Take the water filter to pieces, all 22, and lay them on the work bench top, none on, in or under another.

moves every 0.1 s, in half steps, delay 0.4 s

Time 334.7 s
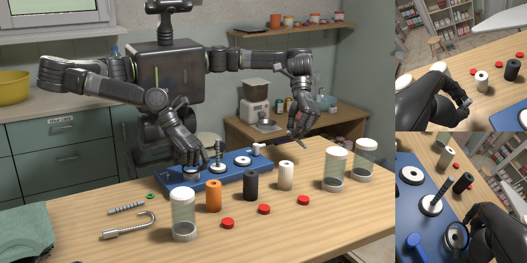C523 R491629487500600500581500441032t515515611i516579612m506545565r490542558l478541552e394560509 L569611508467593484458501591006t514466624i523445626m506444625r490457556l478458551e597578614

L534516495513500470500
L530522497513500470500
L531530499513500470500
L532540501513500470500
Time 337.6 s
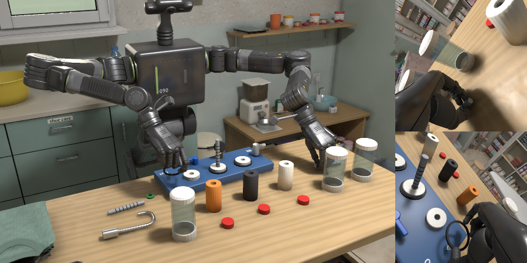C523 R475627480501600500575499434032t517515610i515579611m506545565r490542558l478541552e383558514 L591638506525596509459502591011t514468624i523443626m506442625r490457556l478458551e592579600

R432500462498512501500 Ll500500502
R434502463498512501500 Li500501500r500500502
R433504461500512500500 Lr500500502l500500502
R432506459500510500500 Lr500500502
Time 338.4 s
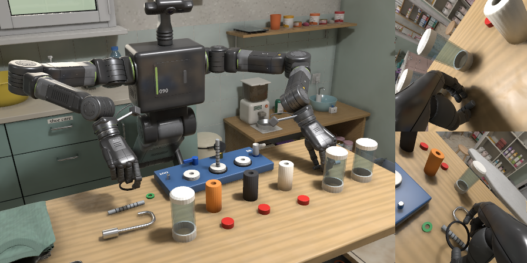C523 R447628464501600500563500422032t516515610i515579611m506545565r490542558l478541552e365565523 L590638506525596509459502591021t515471624i524435625m506435625r490460564l478460557e592580599

R438510465500512500500
R443522467500510500500
R452530469498506501500
R465538478
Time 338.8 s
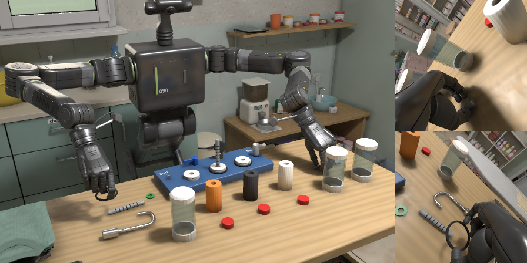C523 R433630455500600500556500417032t516515610i515579611m506545565r490542558l478541552e361567526 L590638506525596509459502591020t515471624i523436625m506435625r490460566l479461559e592579599

R479538486
R490532494
R494522497
R497514499
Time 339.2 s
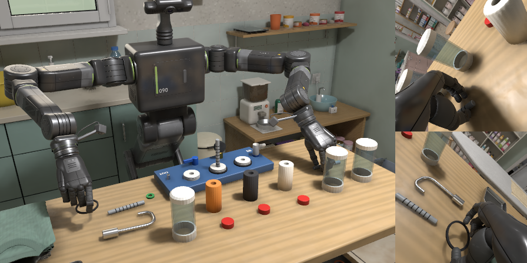C523 R422635448500600500551500414032t516515610i515579611m506545565r490542558l478541552e359570528 L590638506525596510459502591020t515471624i523436625m506435625r490460566l479461560e592579599

R501512502
R502508504
hold
R499500503
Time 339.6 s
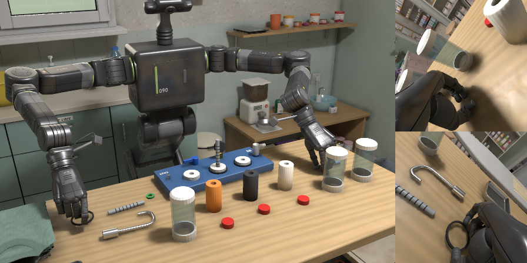C523 R419642447500600500551500414032t516515610i515579611m506545565r490542558l478541552e359572527 L590638506525596509459502591020t515471624i523436625m506435625r490460566l479461560e592579599

hold
hold
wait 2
L501500502
hold
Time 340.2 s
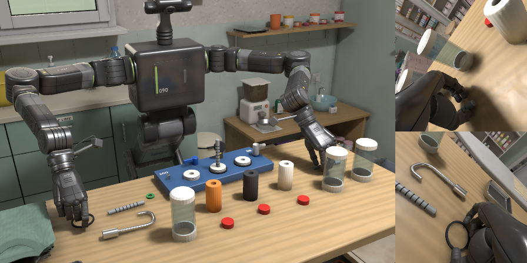C523 R420643447500600499551499414032t516515610i515579611m506545565r490542558l478541552e360572527 L590638506525596509459502591020t515471624i523436625m506435625r490460566l479461560e592579599

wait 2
R502498504t500502499i500498500 Lt500503500i500497500m500497500
R502496504t500500501i500499500 L502496504i500496500
R500492504t500499502i500501502 L502486504i500495500
R500490504t500498503i500502503 L501472502
R501486502t500497505i500503505 L496454502i501500500
R501484502t500497503i500504505m500499504r500500502l501498502 L492444502i500501500
R501474502t499498502m500500506l501498503 L480438502496500509500
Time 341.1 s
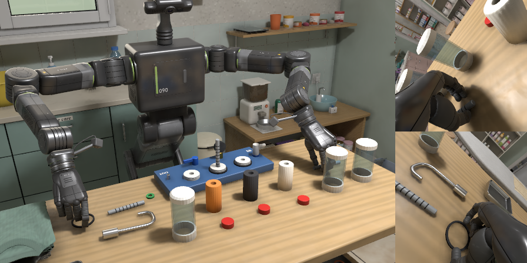C523 R420643447500600500551500414032t516515610i515579611m506545565r490542558l478541552e360572527 L591638507525596510459501591025t515473625i523433625m506433625r490460566l479461560e592579599

R502466504t499497501m500499507r500499506l500499503 L467442502492500518500i500501500
R504454507i500501500m500500505l500500502e497484504 L451448502489500526500
R509446513m500500503r500500504l500500502 L438454499487500530500
R526450527500502500500m500500502r500500502 L434456500486500533500
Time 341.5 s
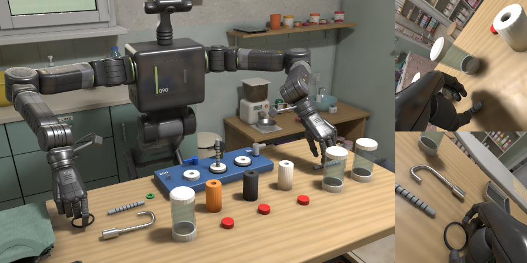C523 R420641447500600500551500414037t516511615i515583617m506544567r490542559l479540553e359572527 L589629506524597509459502591027t515474624i524432625m506432625r490460566l479461560e593577600

R544462542502504499500r500500502l500500502 L435460501486500533500t500501500i500499500m500499500
R555472552500504500500 L436456499484500534500
R561478558500504500500l500500502 L433456498484500534500t500502500i500498500m500498500
R561482558500504500500r500499501 L433456498484500534500m500499500
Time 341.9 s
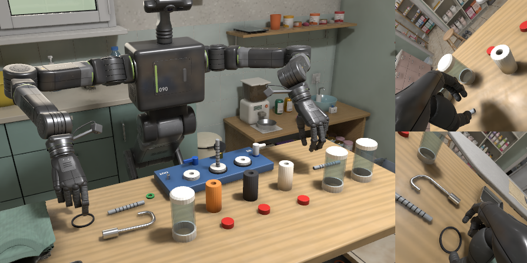C523 R421632448500600499551499414040t515509616i515585617m506544573r490541564l478539556e358569528 L578619506506600501459502591026t515474624i524433625m506432625r490460566l479461560e593573602

R560480556500504500500e513482491 L433458498484500534500t500502500i500498500m500498500e503498505
R561482558500504500500l501500501 L436462499486500533500m500499500
R563484561 L439470497486500533500t500502500i500498500m500498500
R560482561500504500500 L442478498485500535500
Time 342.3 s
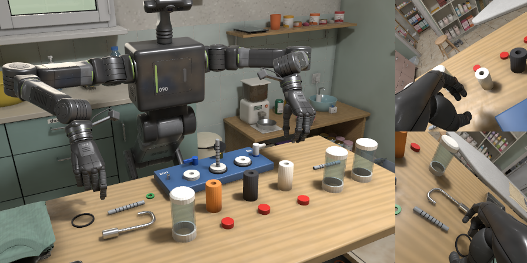C523 R432627459500600500549500413040t515509616i515585617m506543574r490541565l478539558e358568529 L564611505484598491458502591029t515475624i524431625m506431625r490460566l479461560e594574604

R558484560 L442486498485500535500t500502500i500498500m500498500
R556484556500504500500e532476480 L443490497486500533500
R556486554502504499500 L442492493485500531500e500522500
R558488553502504499500 L442496493486500533500
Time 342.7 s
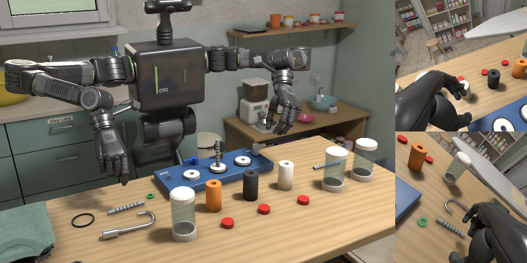C523 R444624470501600499546499411040t515509616i515585617m506543574r490540566l479539560e361565527 L550603503462590481458501591033t515477624i524429625m507429625r490460566l479461560e595575605

R562490555500504500500 L441496491484500534500
R562498555501504502500 L442500493484500534500
R560496552500504500500 L442498493484500534500
R553498547500504500500 L443496495484500534500
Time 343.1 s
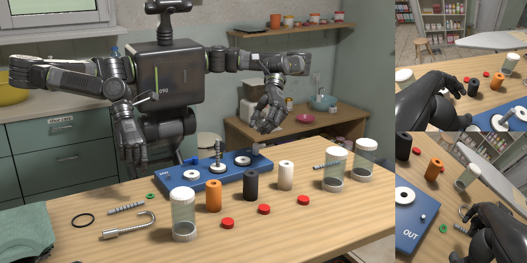C523 R456621481501600500543499410040t515509616i515585617m506543574r490540566l479539560e367560523 L538601502442577472457501590036t515478624i524428625m507428625r490460566l479461560e595580605

R543500541500504500500 L443496497485500531500
R530500529 L443498497485500531500
R520496521500502500500 L445508496485500531500
R511496512 L455526497489500526500e480564493
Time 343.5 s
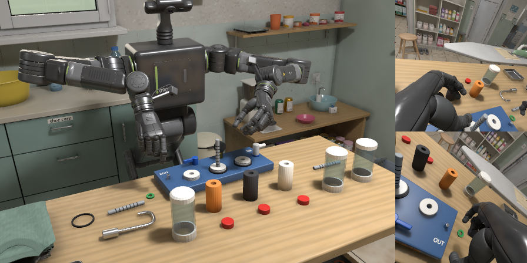C523 R468621491500600500541499409040t515509616i515585617m506543574r490540566l479539560e378556517 L526600500426558465457500590036t515478624i524428625m507428625r490460566l479461560e594586604

L468544499493500517500
L482552501496500509500
L492552502
L498544501
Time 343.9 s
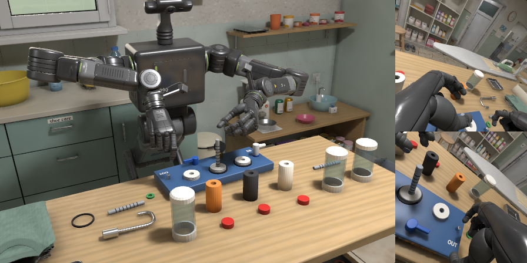C523 R474621496500600500539500408040t515509616i515585617m506543574r490540566l479539560e386554514 L515601499416537461458500591036t515478624i524428625m507428625r490460566l479461560e591597602

L501532502
L501516502
hold
hold
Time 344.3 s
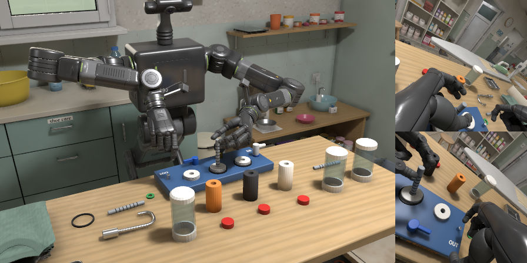C523 R474621497500600500539500408040t515509616i515585617m506543574r490540566l479539560e387554513 L511611498414531460458500591036t515478624i524428625m507428625r490460566l479461560e588608603

hold
Rt500498502i501503503m500500504
Rt503492506i503510507m499502521
Rt498485507i505515507m499522542
Rt500484505i506516504m500555545
Rt499488502i506508502m501554530
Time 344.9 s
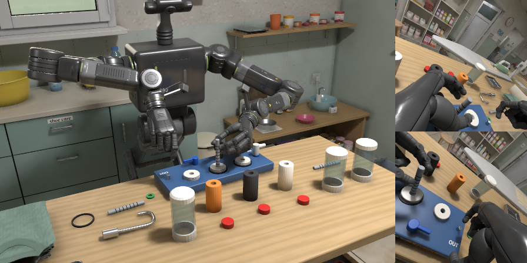C523 R474621497500600500539500408040t515509616i515585617m506543574r490540566l479539560e387554513 L512614498414532460458500591036t515478624i524428625m507428625r490460566l479461560e587610604

Rt502494500i504503500m501542509
Rt500497499i502501499m501519500
Ri501502499
Rt499499500
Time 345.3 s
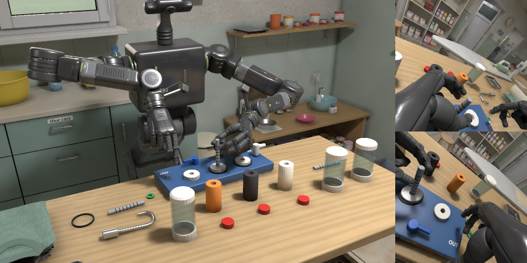C523 R474621497500600500539500408082t515493623i521604625m505577622r490540566l479539560e387554513 L512614498414532460458500591036t515478624i524428625m507428625r490460566l479461560e587610604

Ri500501500
hold
hold
hold
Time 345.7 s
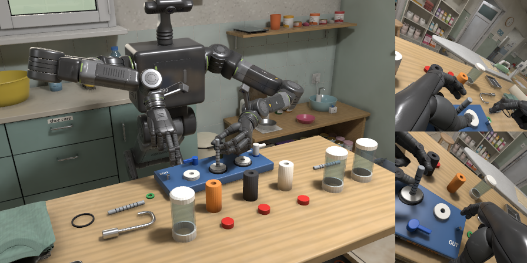C523 R474621497500600500539500408096t515488623i524605624m506606625r490540566l479539560e387554513 L512614498414532460458500591036t515478624i524428625m507428625r490460566l479461560e587610604

R511498508t500505501i500491501m500494500 Lt500499500i500501500m500501500
R525500516500498500500t500510501i500488501m500488500 Lt501494499i499502500m500503499l500500499
R540502524t500511501i500485501m500488500 Lt500497500i500502500m500503500l500499500
R548502529500496500500t500513500i500487500m500488500e555488488 Lt500495500i500507500m500505500
R555502529500496500500t500512500i500487500m500488500 Li500505500m500504500
